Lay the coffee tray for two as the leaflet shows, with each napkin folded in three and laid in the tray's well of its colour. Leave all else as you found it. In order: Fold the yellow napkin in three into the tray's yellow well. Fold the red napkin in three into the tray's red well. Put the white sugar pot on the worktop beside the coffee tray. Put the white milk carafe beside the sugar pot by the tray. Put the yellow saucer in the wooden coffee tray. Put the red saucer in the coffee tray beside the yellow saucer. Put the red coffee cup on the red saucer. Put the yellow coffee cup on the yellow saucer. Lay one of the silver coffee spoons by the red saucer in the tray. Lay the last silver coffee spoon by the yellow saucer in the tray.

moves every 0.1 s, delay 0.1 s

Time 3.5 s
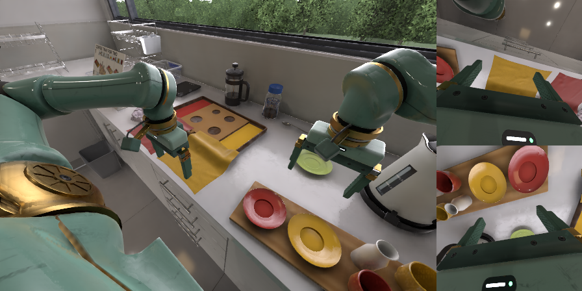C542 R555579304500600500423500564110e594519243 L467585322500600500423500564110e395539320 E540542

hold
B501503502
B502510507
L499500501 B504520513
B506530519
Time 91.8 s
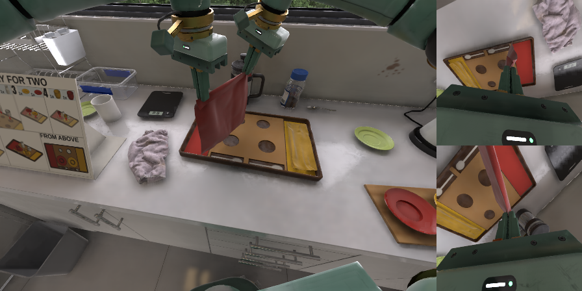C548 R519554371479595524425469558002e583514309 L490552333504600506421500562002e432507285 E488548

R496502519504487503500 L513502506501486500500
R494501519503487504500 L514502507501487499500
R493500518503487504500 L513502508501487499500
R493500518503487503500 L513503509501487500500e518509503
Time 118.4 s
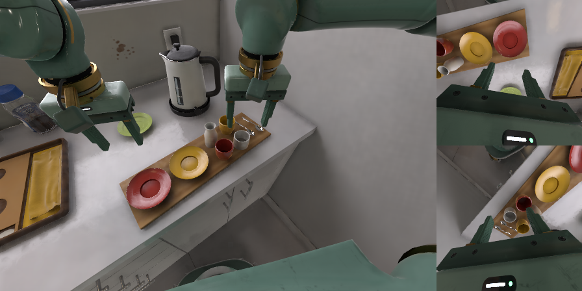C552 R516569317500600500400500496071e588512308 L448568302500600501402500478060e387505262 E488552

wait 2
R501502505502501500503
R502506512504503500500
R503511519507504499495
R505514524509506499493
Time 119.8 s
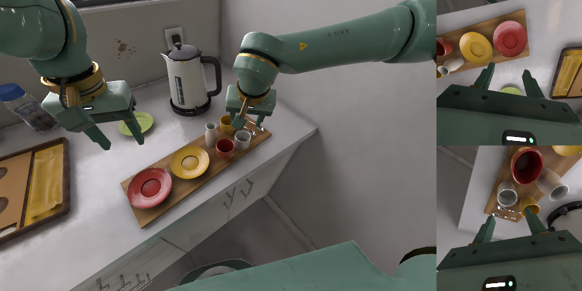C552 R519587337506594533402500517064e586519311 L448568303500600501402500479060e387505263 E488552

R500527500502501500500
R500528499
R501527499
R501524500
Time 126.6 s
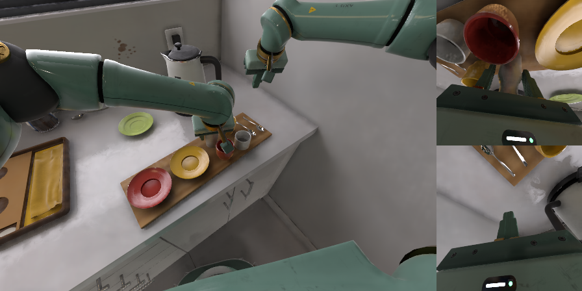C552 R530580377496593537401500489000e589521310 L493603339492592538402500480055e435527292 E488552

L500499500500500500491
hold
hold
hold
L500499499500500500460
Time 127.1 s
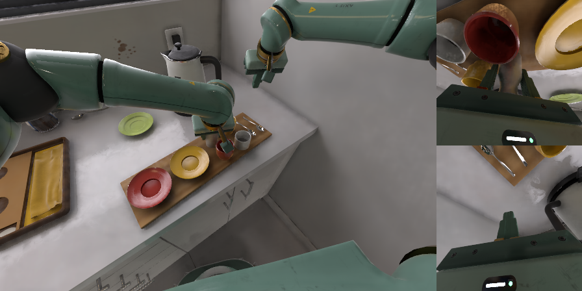C552 R530580377496593537401500489000e589521310 L493603339492592538402500480046e435527292 E488552

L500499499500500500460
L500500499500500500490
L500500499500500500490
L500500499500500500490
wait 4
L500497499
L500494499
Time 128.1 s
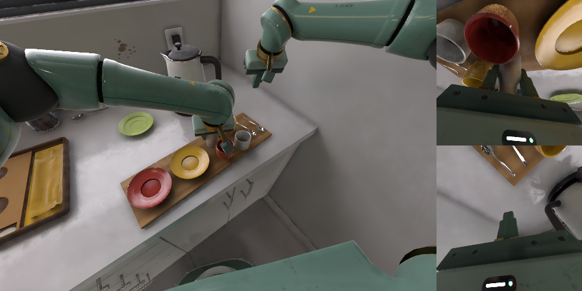C552 R530580377496593537401500489000e589521310 L493603339492592538402500480043e435526292 E488552

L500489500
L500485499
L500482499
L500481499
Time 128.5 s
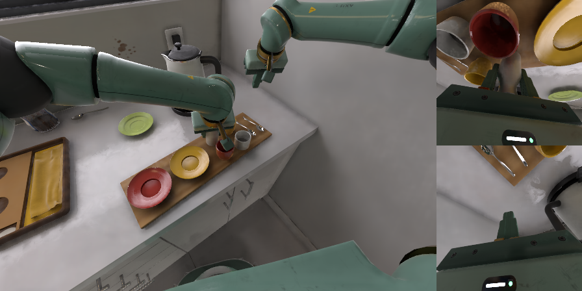C552 R530580377496593537401500489000e589520310 L493599338492592538402500480043e435524292 E488552

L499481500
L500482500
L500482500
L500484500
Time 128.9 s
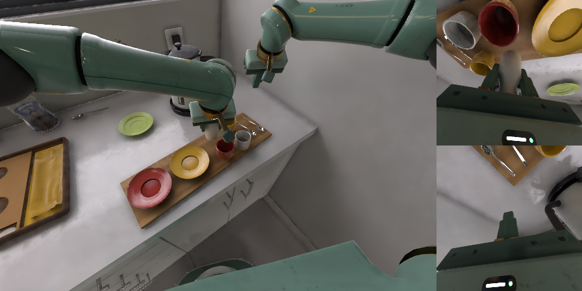C552 R530580377496593537401500489000e589521310 L493591338492592538402500480043e434519291 E488552

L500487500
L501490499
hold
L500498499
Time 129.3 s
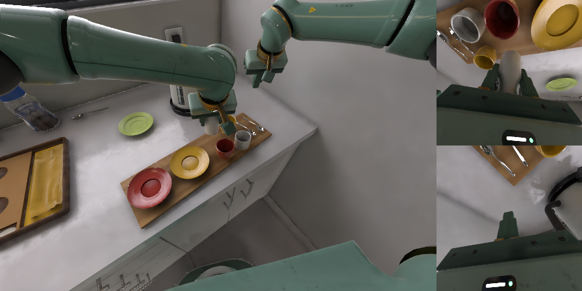C552 R530580377496593537401500489000e589521310 L493586339492592538402500480043e434516290 E488552

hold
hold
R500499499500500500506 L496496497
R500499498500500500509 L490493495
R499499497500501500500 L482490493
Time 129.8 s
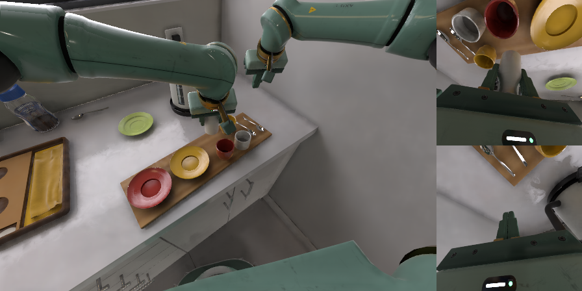C552 R530580377496593537401500489002e589520310 L493585338492592538402500480043e433516289 E488552

R499499497500501500506 L476488491
R499500496500501500500 L473487489
R500500494500502500506 L472488488
R500500492 L472490487
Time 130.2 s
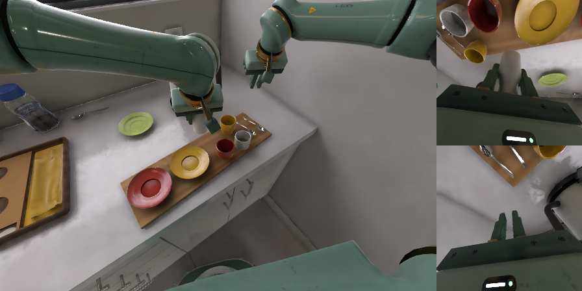C552 R530580376496593537401500490014e589520310 L484580335492592538402500480043e423511286 E488552

R499499491500502500509 L471492488
R498500490500504500500 L469494487
R497500488500505500510 L468495486
R496501484500506500500 L467495484
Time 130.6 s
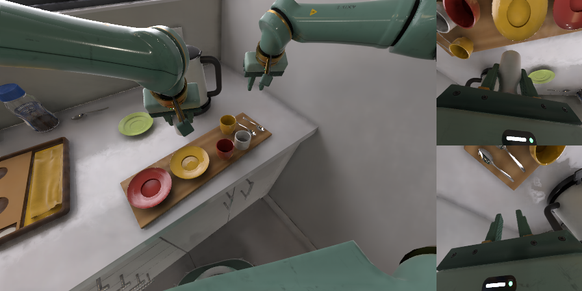C552 R530580372498593537400500494029e590520309 L471577330492592538402500480043e411508281 E488552

R496501479500507500509 L466495482
R495501476500507500500 L466495482
R493501475500506500509 L468497483
R492502474500506500500 L471498485
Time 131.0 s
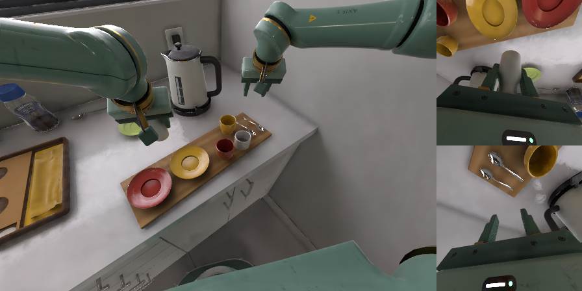C552 R528581364501593538400500504048e591518309 L457575323493592538402500480043e397507273 E488552

R493504473500506499504 L475499486
R492505471499506500500 L480500487
R491507470499505500500 L484500488
R490511469500504500500 L486499489
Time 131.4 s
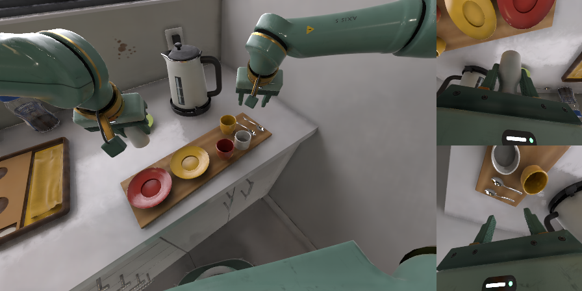C552 R525582353505593537401500513061e590517309 L446575317492592538402500480043e387508264 E488552

R489514468500503500500 L487499490
R490518472499503500500 L491500492
R492521480499503500505 L494500495
R496526489 L498500498
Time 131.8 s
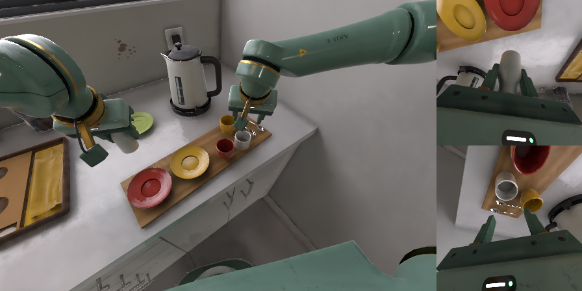C552 R520588340507593537402500518061e587518311 L441575313492592538402500480043e382509259 E488552

R500530495500501500497
R501532499
R500530500
R499523500
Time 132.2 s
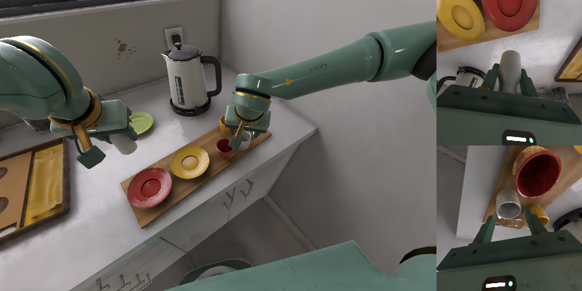C552 R519601337508593537402500520063e584525313 L440575312492592538402500480043e382510259 E488552

R500515499
R500507499
hold
R500500500
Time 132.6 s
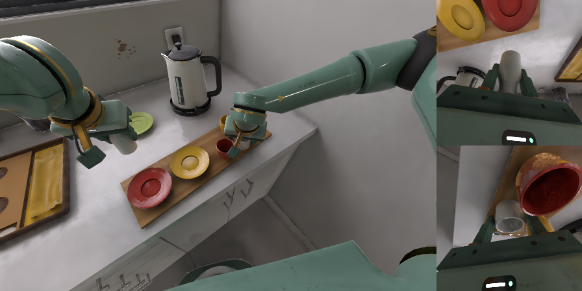C552 R519608337508593537402500520063e583529314 L440575312492592538402500480043e382510259 E488552

hold
R501499500500500500492
hold
R500499499
hold
R500500499500500500460
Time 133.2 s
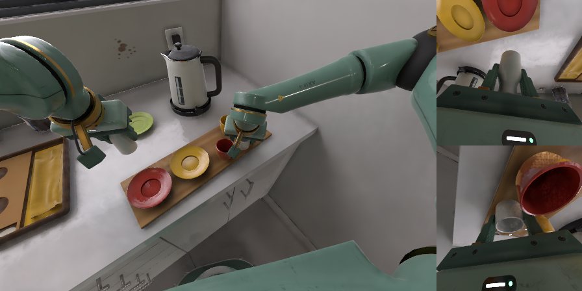C552 R519608338508593537402500520055e583529314 L440575312492592538402500480043e382510259 E488552

R500500500500500500460
R500500500500500500490
R500500500500500500490
R500500499500500500490
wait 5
R500497500
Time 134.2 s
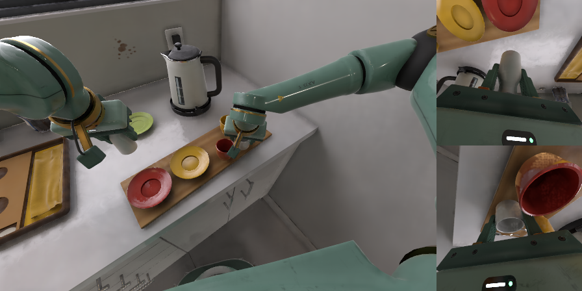C552 R519608337508593537402500520052e583529314 L440575312492592538402500480043e382510259 E488552

R500494500
R499488500
R499483500
R500481500
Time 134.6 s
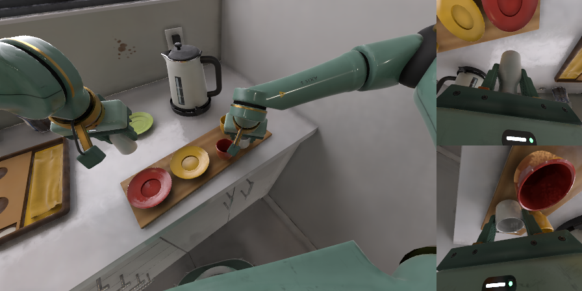C552 R519605337508593537402500520052e583528314 L440575312492592538402500480043e382510259 E488552

R501482499
R501482500
R500482500
R500482500e503495498
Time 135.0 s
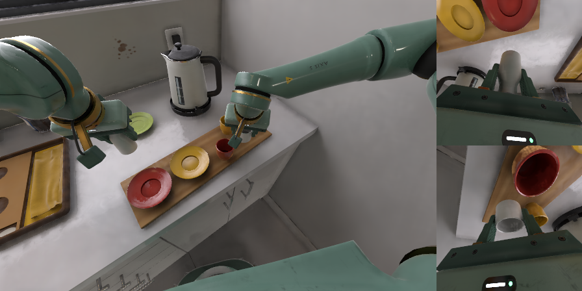C552 R519597338508593537402500520052e584523313 L440575312492592538402500480043e382510259 E488552

R500484499e503495498
R501487500
R501491500
R500495499
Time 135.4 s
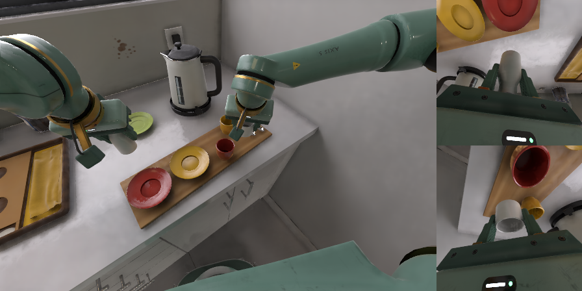C552 R519591338508593537402500520052e585520312 L440575312492592538402500480043e382509258 E488552

hold
hold
hold
B500501501
B499506504
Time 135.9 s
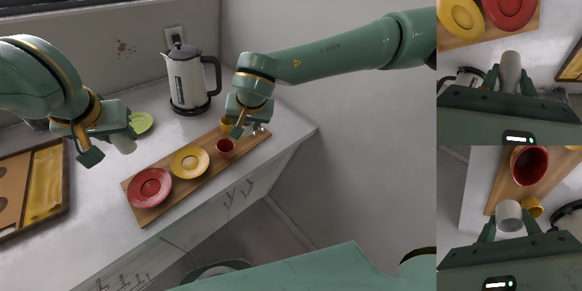C552 R519590337508593537402500520052e585520311 L440575312492592538402500480043e382509259 E488552

B498514508
B497522512
B496529517
B494536521
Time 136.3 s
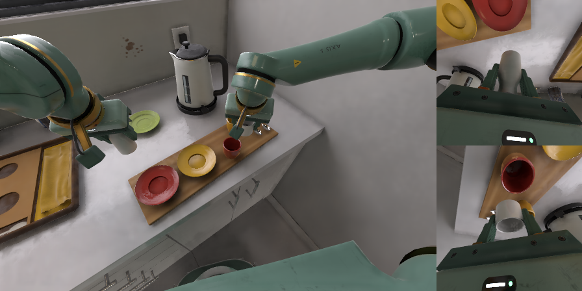C552 R519590337507593536402500520052e585520311 L440575312492592538402499480043e382509258 E488552

R500499499 B493541524
B492546526
B492551529
B491554531
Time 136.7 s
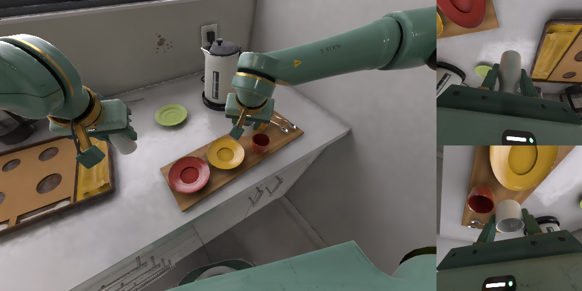C552 R519590337508593537402500520052e585520311 L440575312492592538402500480043e382509258 E488552

B491556533
B491558534
B490558533
B490557533
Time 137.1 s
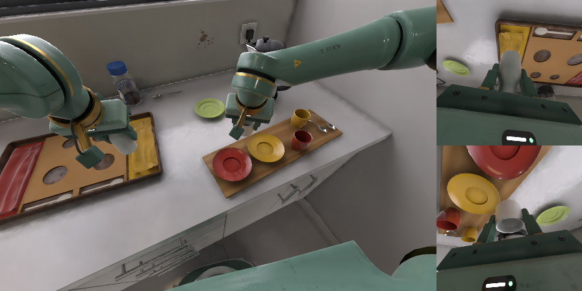C552 R519590337508593537402500520052e585520311 L440575312492592538402500480043e382509258 E488552

B491554532
B492551530
B492548528
B493543525
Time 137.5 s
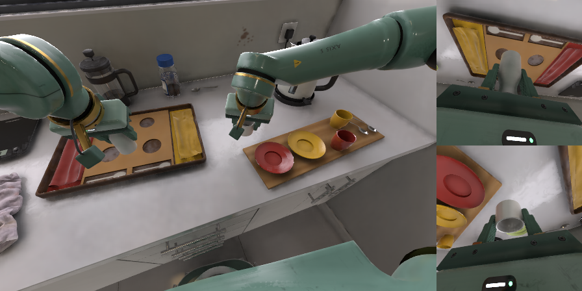C552 R519590337508593537402500520052e585520311 L440575312492592538402500480043e382509259 E488552

B494538521
B495531518
B496524514
B498517510
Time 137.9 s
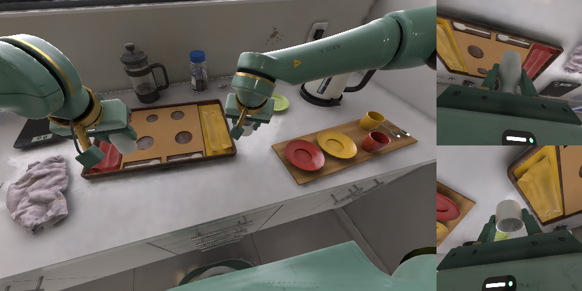C552 R519590337508593537402500520052e586520311 L440575312492592538402500480043e382509259 E488552

B499509505
hold
hold
L501499499
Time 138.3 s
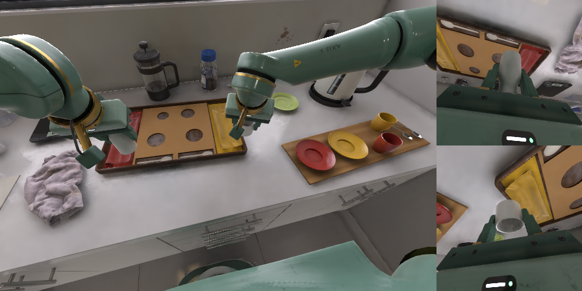C552 R519590337508593537402500520052e586520311 L440575312492592538402500480043e382509258 E488552

hold
hold
hold
hold
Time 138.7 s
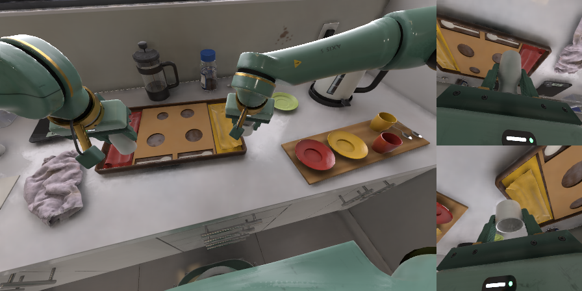C552 R519590337508593537402500520052e585520311 L440575312492592538402500480043e382509258 E488552

R495499503500498500500
R489499507500496500500
R482499513500493500500
R477499517500490500500
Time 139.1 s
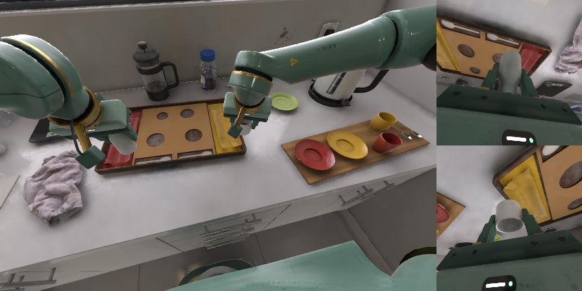C552 R517590339507593537402500517052e584520312 L440575312492592538402500480043e382509259 E488552

R474500520501489500500
R472500521501488500500
R470500521500488501500
R470500522500488501500
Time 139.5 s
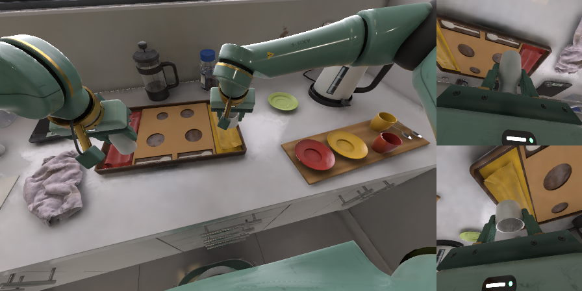C552 R506591347502593537400501502052e575521315 L440575312492592538402500480043e382509258 E488552

R470501522501488500500
R470501522501488500500
R470501521501489501500
R470502522501489501500
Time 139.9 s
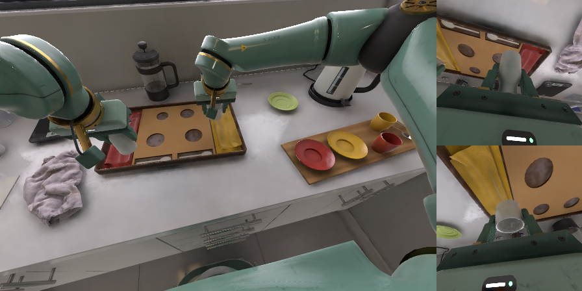C552 R493591357495593537401501484052e564523317 L440575312492592538402500480043e382509258 E488552

R468503525501489500500
R465505526500489500500
R465506526501490501500
R467508524501490501500
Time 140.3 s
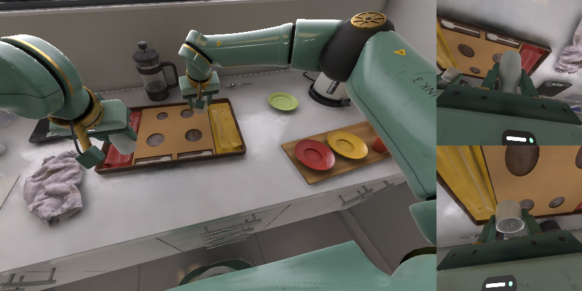C552 R479593367489593535405501469052e550528317 L440575312492592538402500480043e382509258 E488552

R472510520501489500500
R478512515501490500500
R488515509501493501500
R495518503501495501500
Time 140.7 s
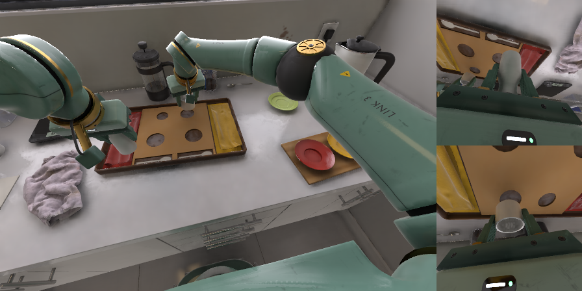C552 R467598376484593533411500455052e534536315 L440575312492592538402500480043e382509258 E488552

R499518500
R500516499
R500510499
hold
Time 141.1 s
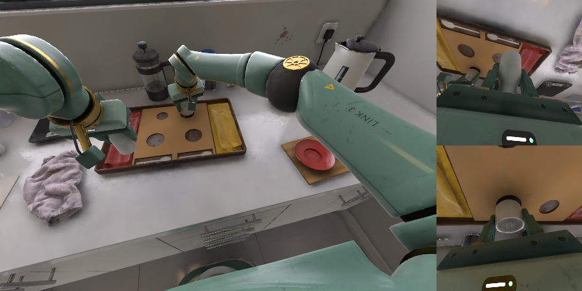C552 R466605377482593533413500451052e532541314 L440575312492592538402500480043e382509258 E488552

hold
hold
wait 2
R500498500
hold
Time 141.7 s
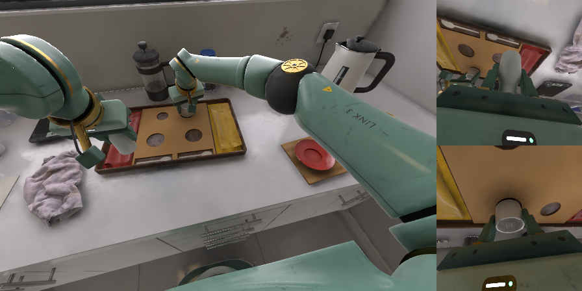C552 R466606377482593533413500451052e532542314 L440575312492592538402500480043e382509258 E488552

hold
R500499499
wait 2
R500500499
R499501499
R499502499
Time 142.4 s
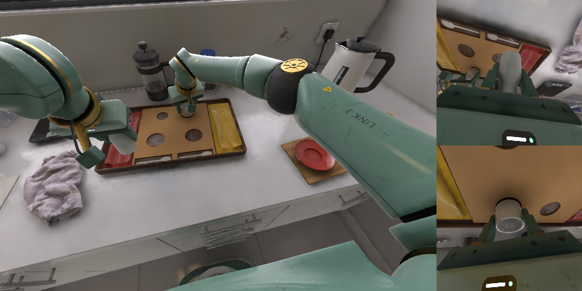C552 R466606377482593533413500451052e532542314 L440575312492592538402500480043e382509258 E488552

R500503500
R500503500
R501503500
R501503500
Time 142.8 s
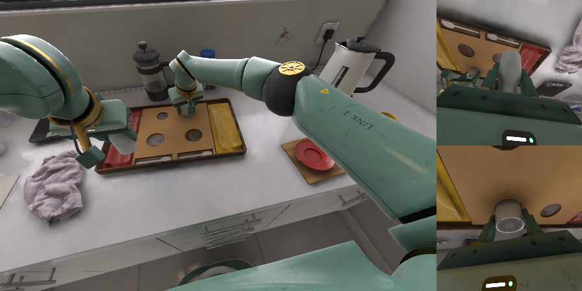C552 R466608377482593533413500451052e531543313 L440575312492592538402500480043e382509259 E488552

R501503500
hold
hold
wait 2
R500501500500500500514
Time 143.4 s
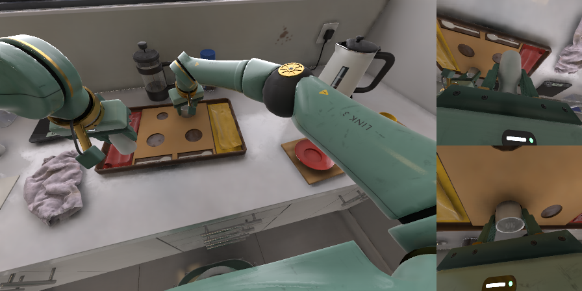C552 R466608377482593533413500451052e531543313 L440575312492592538402500480043e382509259 E488552

hold
R500500500
R500498499
R500497499
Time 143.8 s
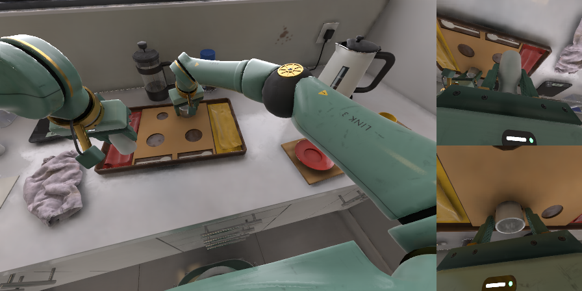C552 R466609377482593533413500451066e531543313 L440575312492592538402500480043e382509258 E488552

R501492498
R502485497
R504477494
R506471490500500500503
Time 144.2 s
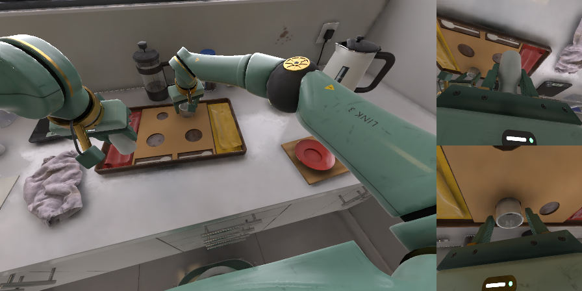C552 R466604376482593533413500451066e533541314 L440575312492592538402500480043e382509258 E488552

R509469485498503499500
R512470480496507498494
R516473475495509497500
R519477472494511497492
